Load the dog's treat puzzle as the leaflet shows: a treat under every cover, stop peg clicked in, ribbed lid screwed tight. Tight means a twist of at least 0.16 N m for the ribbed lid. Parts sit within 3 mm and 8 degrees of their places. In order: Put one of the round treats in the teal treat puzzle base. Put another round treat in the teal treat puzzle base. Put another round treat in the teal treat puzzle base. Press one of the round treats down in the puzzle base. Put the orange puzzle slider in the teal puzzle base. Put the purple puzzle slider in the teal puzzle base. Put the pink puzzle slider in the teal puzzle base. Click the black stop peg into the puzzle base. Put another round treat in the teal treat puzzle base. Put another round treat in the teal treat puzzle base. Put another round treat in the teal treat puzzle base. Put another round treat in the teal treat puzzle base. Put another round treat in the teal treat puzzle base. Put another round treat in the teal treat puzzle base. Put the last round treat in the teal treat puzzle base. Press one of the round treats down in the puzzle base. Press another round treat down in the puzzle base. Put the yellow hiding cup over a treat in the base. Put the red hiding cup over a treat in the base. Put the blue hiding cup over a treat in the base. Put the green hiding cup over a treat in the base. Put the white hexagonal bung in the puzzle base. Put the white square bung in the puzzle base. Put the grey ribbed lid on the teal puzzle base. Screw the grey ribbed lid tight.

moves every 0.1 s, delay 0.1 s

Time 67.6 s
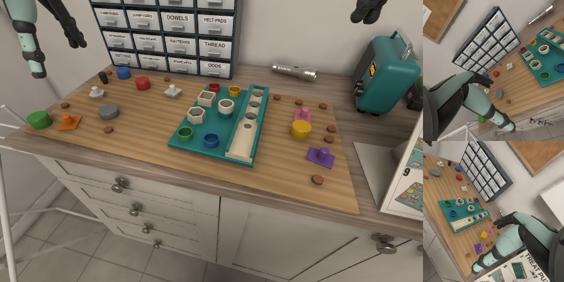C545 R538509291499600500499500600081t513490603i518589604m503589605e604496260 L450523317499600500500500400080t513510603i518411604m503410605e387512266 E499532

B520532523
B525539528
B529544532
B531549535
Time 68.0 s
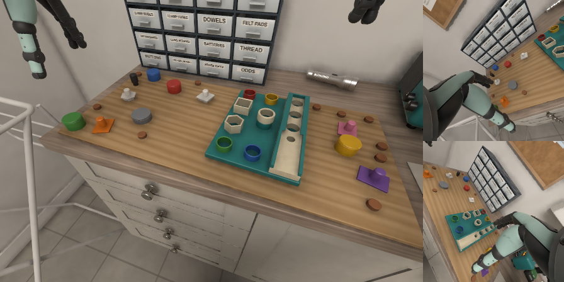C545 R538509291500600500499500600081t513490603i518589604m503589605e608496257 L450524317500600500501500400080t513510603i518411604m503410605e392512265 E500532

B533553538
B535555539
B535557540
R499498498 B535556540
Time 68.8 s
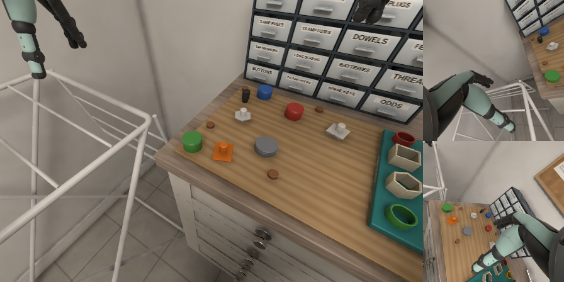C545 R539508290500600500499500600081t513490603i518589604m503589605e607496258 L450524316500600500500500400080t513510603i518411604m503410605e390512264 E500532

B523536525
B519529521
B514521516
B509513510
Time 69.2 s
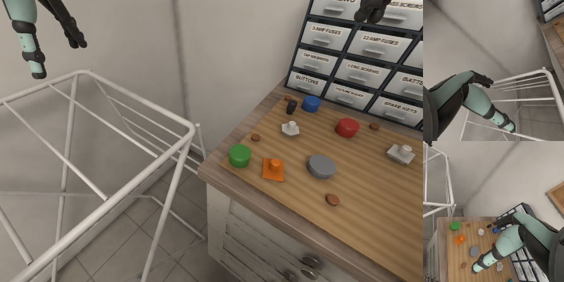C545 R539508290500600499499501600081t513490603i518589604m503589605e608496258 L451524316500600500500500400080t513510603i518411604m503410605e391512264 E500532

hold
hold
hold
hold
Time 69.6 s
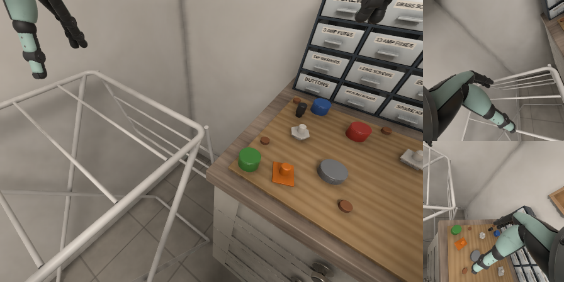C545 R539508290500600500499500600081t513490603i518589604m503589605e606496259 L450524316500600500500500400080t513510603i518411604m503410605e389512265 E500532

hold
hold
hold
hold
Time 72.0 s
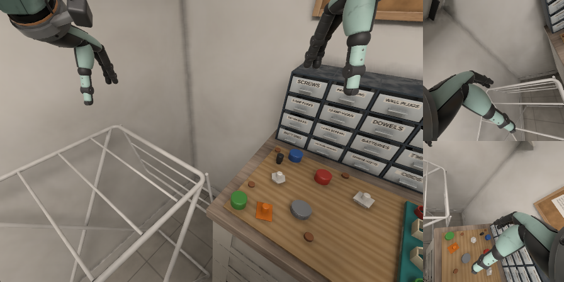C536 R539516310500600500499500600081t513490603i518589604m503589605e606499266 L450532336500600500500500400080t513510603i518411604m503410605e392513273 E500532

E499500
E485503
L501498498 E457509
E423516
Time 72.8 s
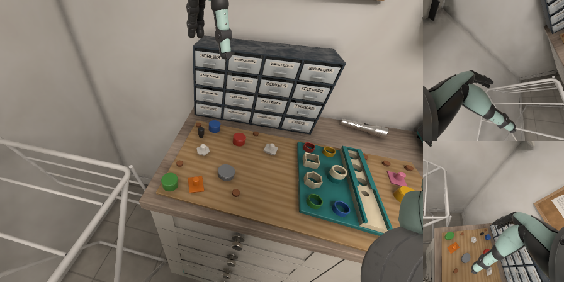C541 R494514319500600500452500588081t513490603i518589604m503589605e575497312 L404530299500600500548500412080t513510603i518411604m503410605e383511217 E471537

E410519
E446512
hold
hold
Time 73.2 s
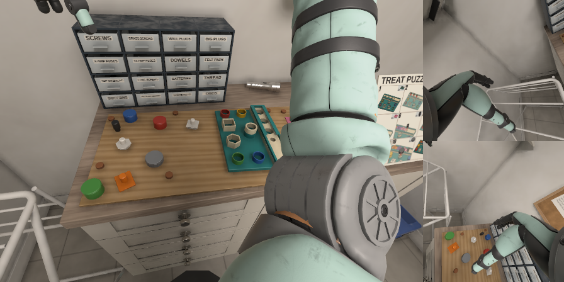C545 R460513310500600500423500563081t513490603i518589604m503589605e537495334 L384528259500600500577500437080t513510603i518411604m503410605e395510174 E449542

hold
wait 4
R500499499
R497499498499498501500
R492500496499496503500
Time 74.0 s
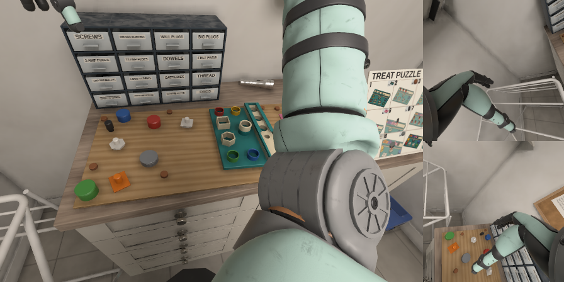C545 R459513310500600500422500562081t513490603i518589604m503589605e536496335 L384528258500600500578500437080t513510603i518411604m503410605e395510173 E448542

R487502494499495505500
R484503492498493506500
R480503489497491508500
R477503486495490510500
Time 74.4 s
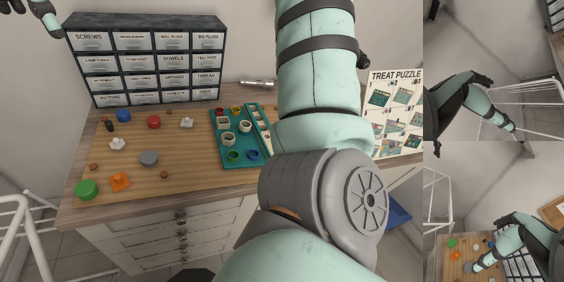C545 R452514307493600497416496555081t513490603i518589604m503589605e532499337 L384528258500600500578500437080t513510603i518411604m503410605e395510173 E448542

R475503482493488511500
R474502477491486513500
R473500473487485516500
R475497470484485517500
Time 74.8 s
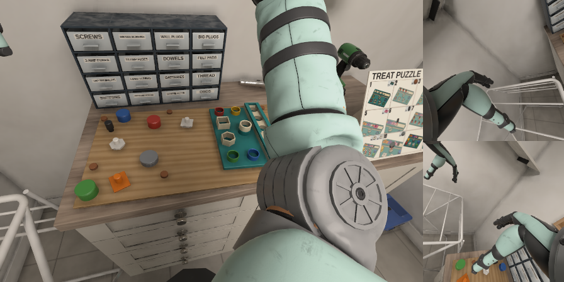C545 R440516298477596483409485539081t513490603i518589604m503590605e525506341 L384528258500600500578500437080t513510603i518411604m503410605e396510173 E448542

R479493468480484518500
R483486467476483520500
R490479469471482522500e488540513
R498471475467482523500e490545513
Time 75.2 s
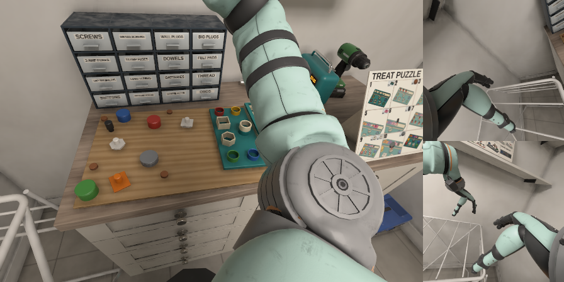C545 R430511283461575447408469523081t513490603i518589604m503590605e518520346 L384528258500600500578500437080t513510603i518411604m503410605e396510173 E448542

R507463484463483524500e491552512
R516456497459483525500e494554509
R527454515457484527500e499560507
R537453534455486529500e502563503
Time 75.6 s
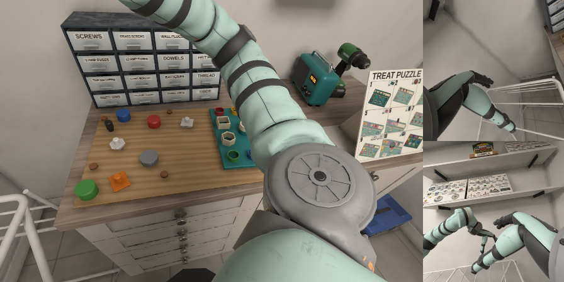C545 R434492277462518409417449524081t513490603i518589604m503590605e517542350 L384528258500600500578500437080t513510603i518411604m503410605e396510173 E448542

R548459554454487531500e506566499
R561469572455489533500e511567494
R572484586456492536500e516567489
R584503592458496539500e521564483
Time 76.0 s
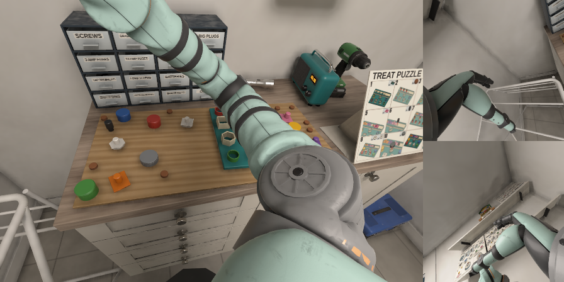C545 R458474305487445418439439550081t513490603i518589604m503590605e523570348 L384528258500600500578500437080t513510603i518411604m503410605e396510173 E448542

R594523591462500542500e524561478
R595538577473502545500e519552476
R581538545492503545500e499534480
R571522508513510549500e465512488
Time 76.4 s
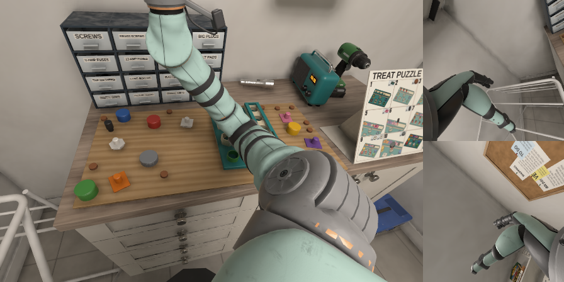C545 R499485342532420449478441578081t513490603i518589604m503590605e532591340 L384528258500600500578500437080t513510603i518411604m503410605e395510173 E448542

R580509486516526561500e432490493
R586515482501537570500e419474491
R573530486485536571500e421464486
R549540490475530567500e427458480
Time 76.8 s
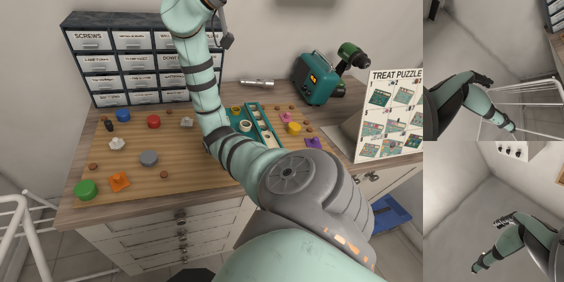C545 R536495337553470420565454560081t513490603i518589604m503590605e503582336 L384528258500600500578500437080t513510603i518411604m503410605e396510173 E448542

R527544495471523560500e436456477
R522548504478513550500e455460481
R541562515501504537500e482471496
R564576521529503523500e508484513
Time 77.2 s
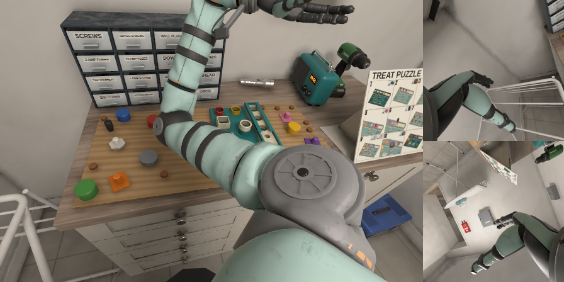C545 R550518337547483413584538538081t513490603i518589604m503590605e485567330 L384528258500600500578500437080t513510603i518411604m503410605e396510173 E448542

R573579520547507513500e524494523
R568572517552512507500e529498523
R558562513552517504500e529499520
R549552509550519503500e528499516
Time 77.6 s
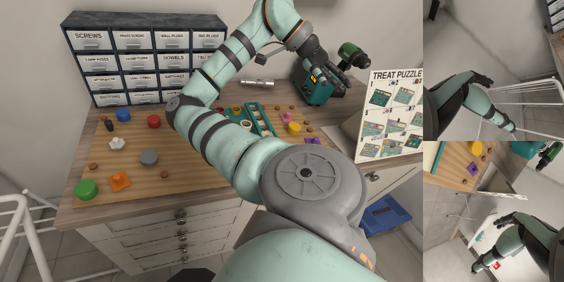C545 R578553345531548418585524546081t513490603i518589604m503590605e497566340 L384528258499600500578500437080t513510603i518411604m503410605e395510173 E448542

R541542507546520502500e525499513
R536532506542521502500e524499512
R532524504537521501500e522500510
R528518503532519501500e518499507
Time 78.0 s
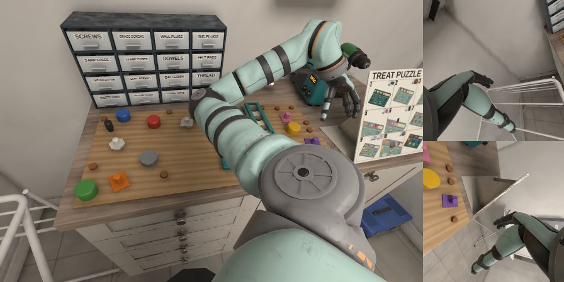C545 R594573350507591459597503524081t513490603i518589604m503590605e509566346 L384528258500600500578500437080t513510603i518411604m503410605e395510173 E448542

R523512502527517500500e515499505
R519507500522514500500e512500504
R514504499516510500500e509500503
R509501499510507500500e505500502
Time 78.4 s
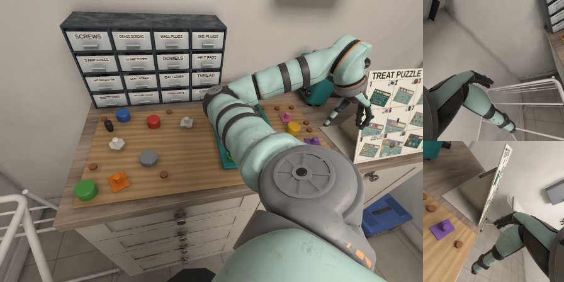C545 R603580352500600493600500500081t513490603i518589604m503590605e515565348 L384528258500600500578500437080t513510603i518411604m503410605e395510173 E448542

R505500499505503500500
R502499499502501499500
hold
R500498498500500500500
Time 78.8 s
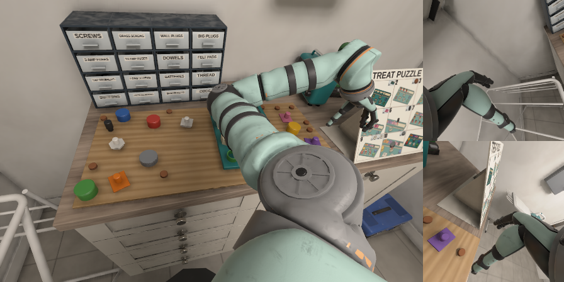C545 R605580353500600500600500495081t513490603i518589604m503590605e515565348 L384528258500600500578500437080t513510603i518411604m503410605e395510173 E448542

hold
R501497499
R506492501500499497500
R515480504499497492500
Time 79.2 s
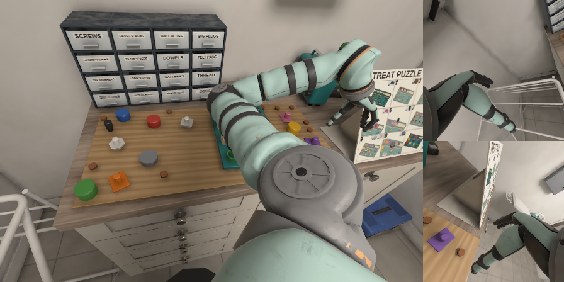C545 R606579353502600500600498496081t513490603i518589604m503590605e516565348 L384528258500600500578500437080t513510603i518411604m503410605e395510173 E448542

R525466508498495486500e520510502
R531450511496493480500e529514502
R533434515493492473500e537513501
R530419520490490467500e544513500
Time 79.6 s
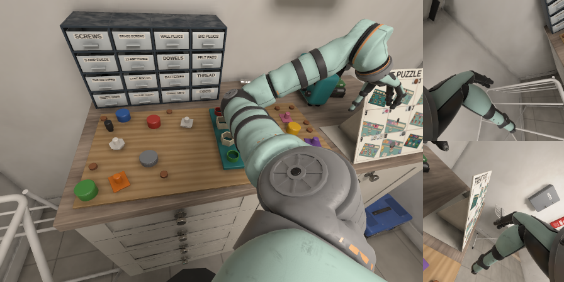C545 R619558358531595494595469507081t513490603i518589604m503590605e529569349 L384528258500600500578500437080t513510603i518411604m503410605e395510173 E448542

R520407525485489463500e551510498
R505400532478489458500e556507494
R487400540471490454500e559501490
R468409549465493452500e560494487
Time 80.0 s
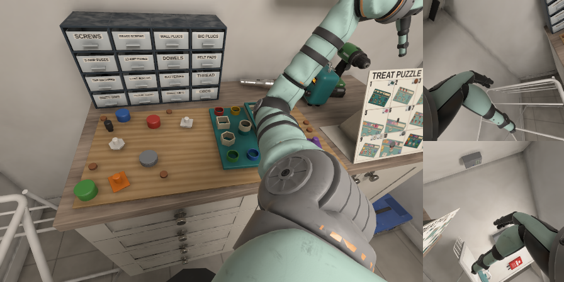C545 R623514373581554477558429539081t513490603i518589604m503590605e553571347 L384528258500600500578500437080t513510603i518411604m503410605e395510173 E448542

R454427558459497450500e558486485
R447452565454503449500e553479483
R448477567452509450500e546472482
R457500564452516450500e538466483
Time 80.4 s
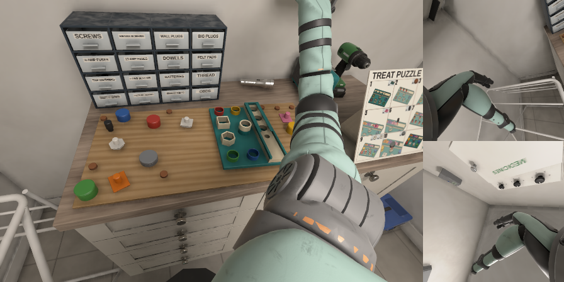C545 R602489400587464465512447584081t513490603i518589604m503590605e575561340 L384528258500600500578500437080t513510603i518411604m503410605e395510173 E448542

R472516557454522450500e530463484
R488522547459527452500e519460486
R501521536464530453500e510461490
R509513525470530455500e503464493
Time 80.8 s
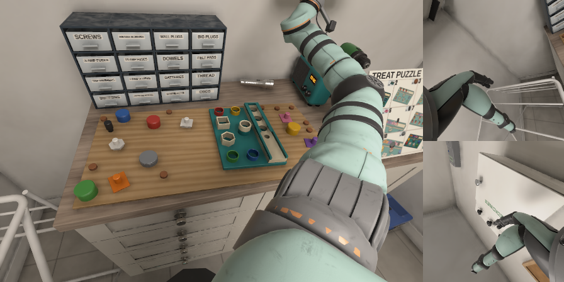C545 R592496423523404487530494595081t513490603i518589604m503590605e584544335 L384528258500600500578500437080t513510603i518411604m503410605e395510173 E448542

R511503516477529457500e497468496
R508494510483526460500e492473499
R504488506488523465500e489478501
R499485503492519470500e488483502
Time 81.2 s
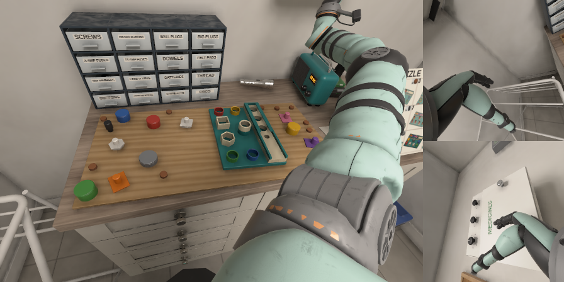C545 R594496430463409517562489577081t513490603i518589604m503590605e581532335 L384528258500600500578500437080t513510603i518411604m503410605e395510173 E448542

R495484502495515476500e490487502
R494487501497510482500e492492502
R496490499498506489500
R498495499499503495500
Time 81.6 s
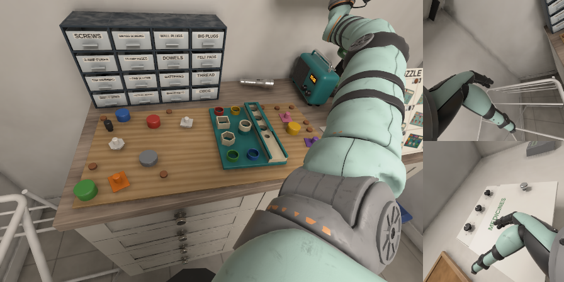C545 R591491432442424530569474567081t513490603i518589604m503590605e577528335 L384528258500600500578500437080t513510603i518411604m503410605e395510173 E448542

hold
hold
hold
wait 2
R498501500499502499500
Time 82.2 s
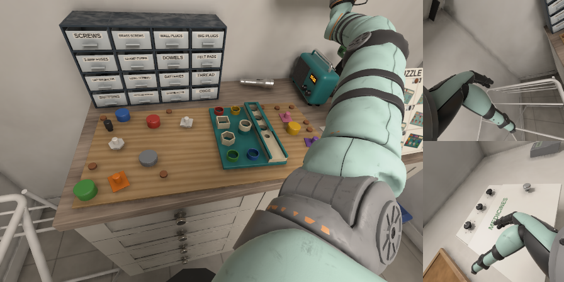C545 R591491432442425531569473567081t513490603i518589604m503590605e577527335 L384528258500600500578500437080t513510603i518411604m503410605e395510173 E448542

R495505504496504496500
R493508508494506493500
R490512511491508490500e501499500
R487518515489510487500e501498499
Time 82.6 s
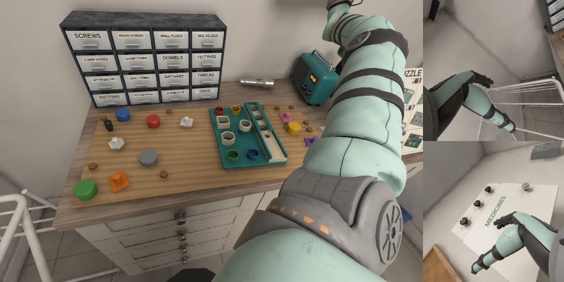C545 R589495436439432540572473564081t513490603i518589604m503590605e577527335 L384528258500600500578500437080t513510603i518411604m503410605e395510173 E448542

R485524517486511484500e500497499
R484530518484512481500e499496499 L500499498
R483535519481511479500e500497499
R479545522477509476500m496503501e501497498
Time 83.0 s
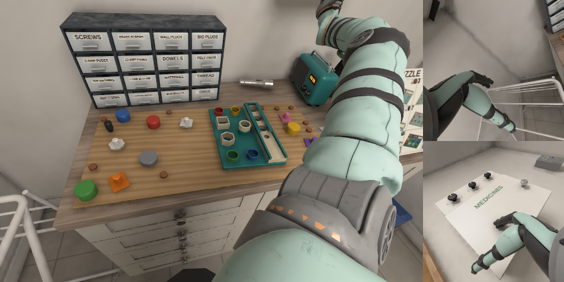C544 R582508445435459564576466556081t513490603i519589604m511586604e577526336 L384528258499600500578501437080t513510603i518411604m503410605e395510175 E448542

R476558526473507474500m492505502e502496498
R473571530470504473500i497500500m488504503e502497498
R470581531466500472500m484501504e502499500
R497509523499498502500t500501500i495497501m482497505 L497502521 B500500500
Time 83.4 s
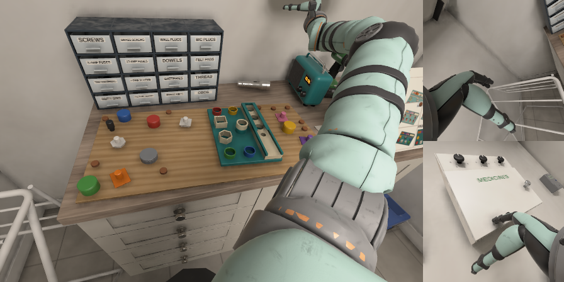C543 R577522452440495580573457553081t513489603i525591604m517592601e576526342 L383528260499600502578501438080t513510603i518411604m503410605e393511183 E448542

R497513522496498501500m480497506 B500500500
R498511521m478495508
Ri495500500m478497506
Rm477499506
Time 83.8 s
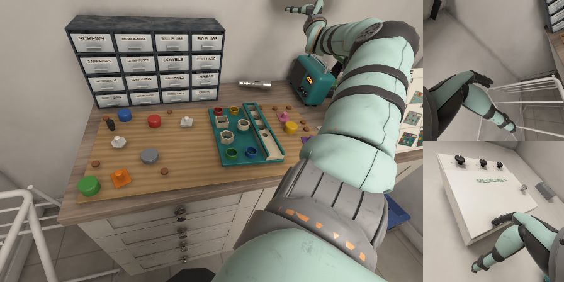C544 R580523451446493584576453545081t513491603i523586605m516587602e577524339 L384528260500600501578501437080t513510603i518411604m503410605e395510180 E448542

R501506512499500500500m476499506
Rm475499505
Ri497501499m485500500
R499500505499500500500t500503501i496499500m504499498 L499499502
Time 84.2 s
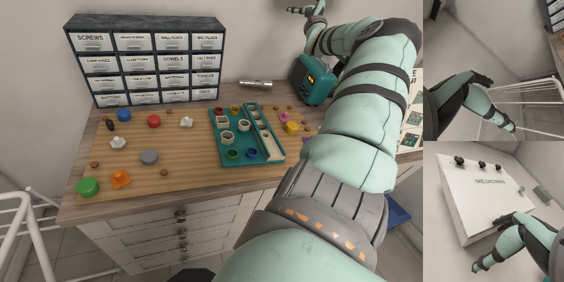C544 R582524449450491586578452540081t513491603i525586605m492586608e577522335 L384528259499600500578500437080t513510603i518411604m503410605e395510176 E448542

Ri493499500m510501497
R499500505498497500500t500502501i494498501m510500498 L500500502
R499500504i494498501m506500499
Ri493498500m504500499
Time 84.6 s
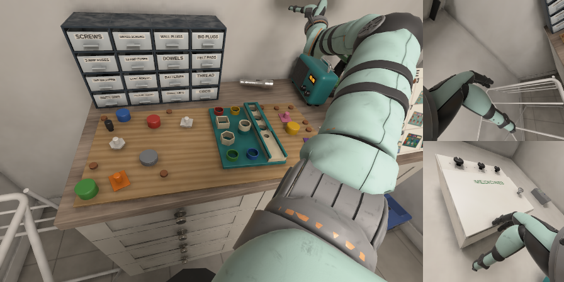C544 R582524448451490587578451539081t513493604i521587605m500586606e577521334 L384528258500600500578501437080t513510603i518411604m503410605e395510174 E448542

Ri493497500
R498503501495498501500
R495508493488500502500i493496501m501500500
R492511486483501502500
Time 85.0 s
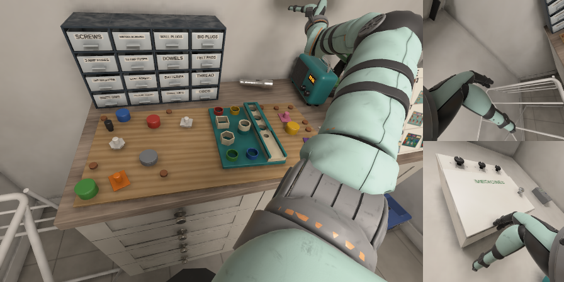C545 R581525447450495587578453542080t513493604i515586605m503586605e575515332 L384528258500600500578500437080t513510603i518411604m503410605e395510174 E448542

R491509483482501501500i501499500
R490509484482500500500i503501500
R490512487483499498500i504502500
R491516490483498497500
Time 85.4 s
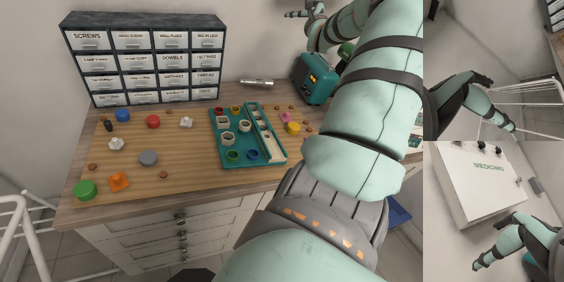C545 R578531441452514586579465550079t513493604i515583606m504586605e570505326 L384528258500600500578500437080t513510603i518411604m503410605e395510172 E448542

R492518493483497496500
R494520494484496495500
R495522492485495495500
R497522490485495494500
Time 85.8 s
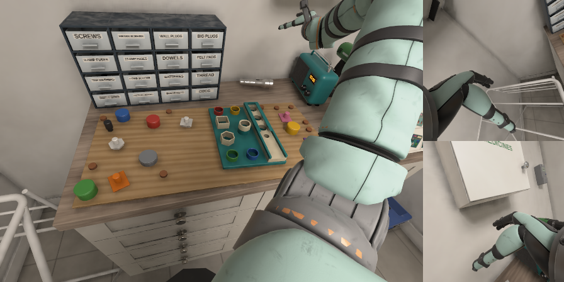C545 R573542438449541576574475563080t513493604i518586605m504586605e568501324 L384528258500600500578500437080t513510603i518411604m503410605e395510173 E448542

R499522488485494493500
R500522488486494493500
R502520489488494493500
R503519490489494493500
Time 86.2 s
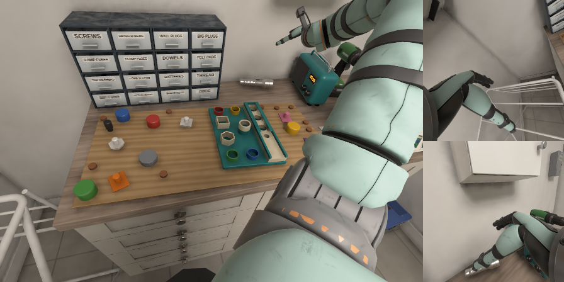C545 R573553433449561561566483573080t513493604i518586605m504586605e576504322 L384528258500600500578500437080t513510603i518411604m503410605e395510173 E448542

R504521490489494492500
R504524489489493491500
R503524488488492490500
R503522488488491490500
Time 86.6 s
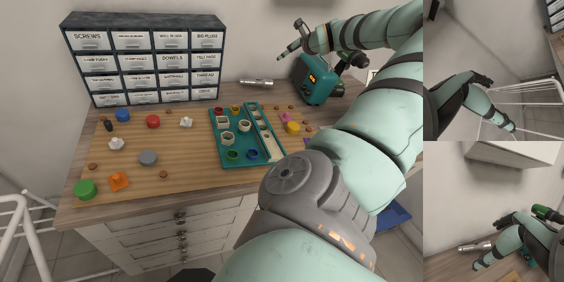C545 R575565428452576544557489582080t513493604i518586605m504586605e587514319 L384528258500600500578500437080t513510603i518411604m503410605e395510173 E448542

R505521489489491490500
R507520490490492489500
R507519491490492488500
R507518493491492487500
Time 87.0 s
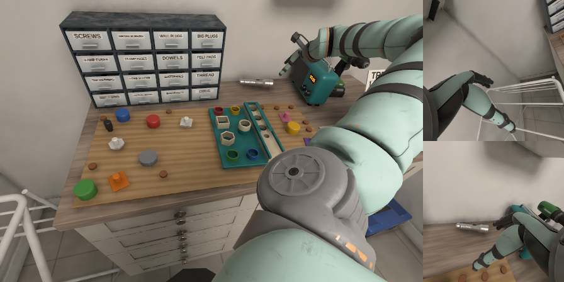C545 R577576423461589524544495590080t513493604i518586605m504586605e588518321 L384528258500600500578500437080t513510603i518411604m503410605e395510173 E448542

R507516496492493487500
R506515498492494487500
R505513499493494487500
R504510501494494486500
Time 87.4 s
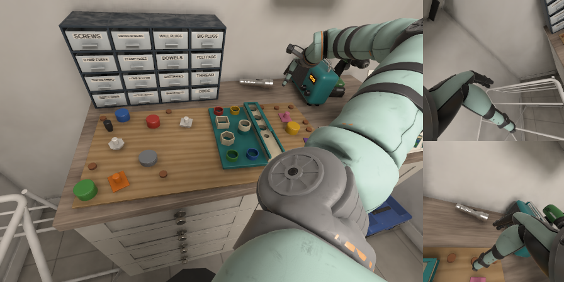C545 R581584422478597509533499594080t513493604i518586605m504586605e585520326 L384528258500600500578500437080t513510603i518411604m503410605e395510173 E448542

R503508503495494486500
R503508503496495486500
R502504502498497490500
hold
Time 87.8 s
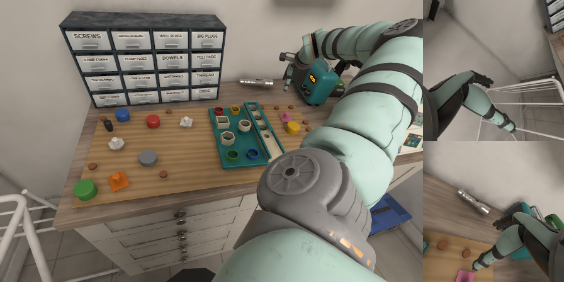C545 R583589423498600500525501597080t513493604i518586605m504586605e582522330 L384528258500600500578500437080t513510603i518411604m503410605e395510173 E448542

hold
R500498498500500499500
hold
R500498499
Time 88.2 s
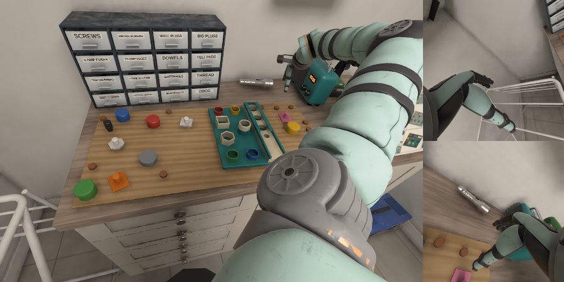C545 R583589423500600500525500597080t513493604i518586605m504586605e582523330 L384528258500600500578500437080t513510603i518411604m503410605e395510173 E448542

Ri499501500m500492500
Rt500498499i498502499m500473493
Rt500497499i496503499m501457475
Rt500497499m501461462
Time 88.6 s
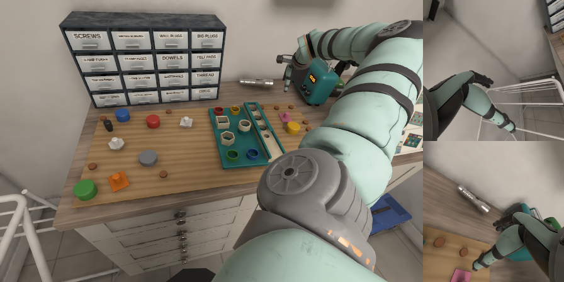C545 R583589423500600500525500597072t513492604i516585605m504568602e582523330 L384528258500600500578500437080t513510603i518411604m503410605e395510173 E448542

hold
hold
Rt500499500i499501500m500498494
Rm500499495
